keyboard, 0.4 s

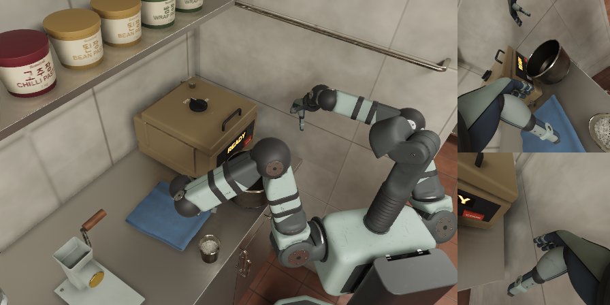R 294 836 1025, 0 100 0, -19 0 98, 81, tips 13 -10 103, 18 89 104, 3 90 105, -11 90 102. L -32 884 676, 3 100 5, -35 6 -94, 81, tips 13 10 103, 18 -89 104, 3 -89 105, -11 -90 102. Camera 1086, 3 71 71, 100 -5 0

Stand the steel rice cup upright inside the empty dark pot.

L> d12 f24 s37 i2 e15
